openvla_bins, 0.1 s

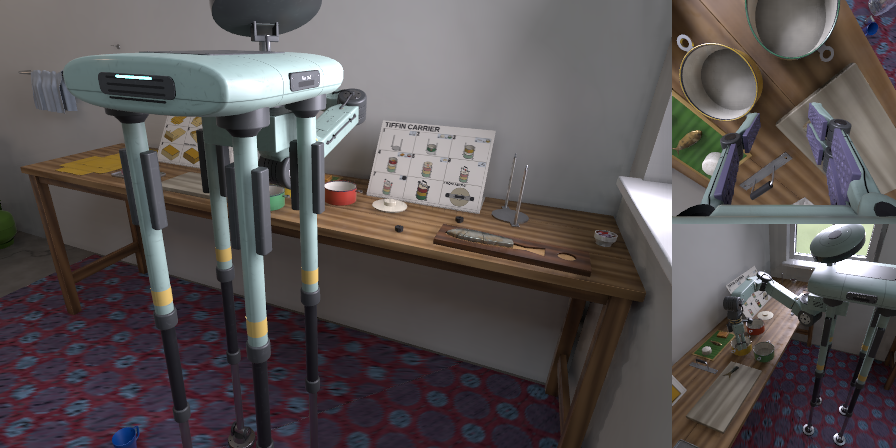R -287 -248 1570, -1 92 39, -91 15 -38, 56. Base. Camera 548, 2 -92 -40

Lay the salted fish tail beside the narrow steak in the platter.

114 132 136 128 117 122 119 128 128 128
